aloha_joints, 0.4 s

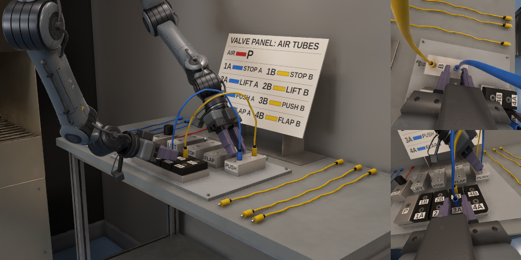R joints -7 32 -78 73 37 20 28, 224 -76 73, 67 65 -36, 69 -72 0, 28. L joints 17 17 -69 72 -6 -28 33, 409 -30 71, 41 -43 -80, -72 -69 0, 28. Torso joints 744. Base. Camera 391 -1340 472, -7 96 -25, 100 7 -1
[0.298, 0.302, -1.202, 1.260, -0.110, -0.492, 0.580, 0.30, -0.127, 0.554, -1.366, 1.265, 0.637, 0.357, 0.492, 0.30, 0.744, 0.000, 0.000, 0.000]

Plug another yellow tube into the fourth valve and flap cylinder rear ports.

[0.250, 0.517, -1.157, 1.628, -0.213, -0.601, 0.611, 0.30, -0.191, 0.692, -1.380, 1.436, 0.669, 0.319, 0.460, 0.30, 0.745, 0.000, 0.000, 0.000]
